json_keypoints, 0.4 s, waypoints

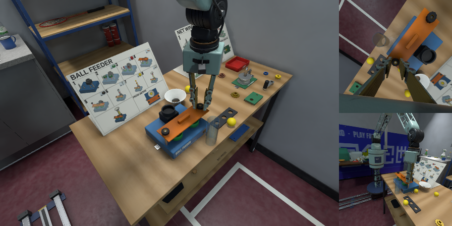R 950 66 143, 0 0 -100, -48 88 0, 28. Base. Camera 525 -276 626, 44 57 -70, 74 -67 -8
{"arm": {"points": [950.4, 65.7, 263.3, 961.7, 45.0, 143.2, 938.4, 87.2, 143.4]}, "base": [0.0, 0.0, 0.000]}

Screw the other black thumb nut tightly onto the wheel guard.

{"arm": {"points": [950.5, 65.9, 264.3, 969.4, 30.0, 144.1, 930.8, 102.5, 144.5]}, "base": [0.0, -0.1, 0.000]}
